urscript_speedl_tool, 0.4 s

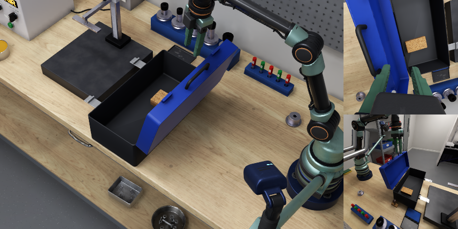R 78 1010 1090, -10 99 6, -54 -10 83, 36. Camera 1396, 1 77 64, 100 -2 0

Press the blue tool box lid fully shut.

speedl(in_tool([-0.014, -0.108, -0.015, -0.10, 0.05, -0.61]), a=5)
rq_move(141)
